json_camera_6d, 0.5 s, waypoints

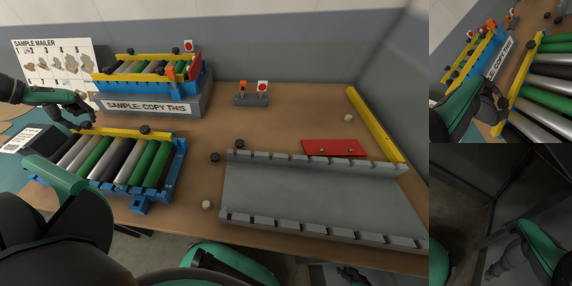R 370 439 444, 7 63 77, 40 -73 56, 96, tips 15 -12 123, 21 106 124, 4 106 125, -13 107 122, -28 104 102. L -402 -61 477, 7 63 77, -70 58 -41, 16, tips 16 -26 124, 15 -69 125, 6 -45 69, -10 -41 62, -22 -41 55. Base. Head 24 42. Camera 1249, -7 -63 -77
{"right": {"position": [0.370, 0.439, 0.444], "rotation": [-0.914, -0.272, 0.302, 0.401, -0.728, 0.557], "gripper": 0.096, "thumb": [0.015, -0.012, 0.123], "index": [0.021, 0.106, 0.124], "middle": [0.004, 0.106, 0.125], "ring": [-0.013, 0.107, 0.122], "little": [-0.028, 0.104, 0.102]}, "left": {"position": [-0.402, -0.061, 0.477], "rotation": [0.711, 0.514, -0.480, -0.700, 0.583, -0.412], "gripper": 0.016, "thumb": [0.016, -0.026, 0.124], "index": [0.015, -0.069, 0.125], "middle": [0.006, -0.045, 0.069], "ring": [-0.010, -0.041, 0.062], "little": [-0.022, -0.041, 0.055]}, "base": [0.000, 0.000, 0.000], "head": [0.419, 0.732]}

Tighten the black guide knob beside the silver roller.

{"right": {"position": [0.370, 0.439, 0.445], "rotation": [-0.914, -0.272, 0.302, 0.400, -0.728, 0.557], "gripper": 0.096, "thumb": [0.015, -0.012, 0.123], "index": [0.021, 0.106, 0.124], "middle": [0.004, 0.106, 0.125], "ring": [-0.013, 0.107, 0.122], "little": [-0.028, 0.104, 0.102]}, "left": {"position": [-0.402, -0.061, 0.476], "rotation": [0.711, 0.514, -0.480, -0.700, 0.583, -0.412], "gripper": 0.000, "thumb": [0.011, -0.039, 0.121], "index": [0.019, -0.056, 0.122], "middle": [0.006, -0.045, 0.068], "ring": [-0.010, -0.041, 0.062], "little": [-0.021, -0.041, 0.055]}, "base": [0.000, 0.000, 0.000], "head": [0.417, 0.731]}
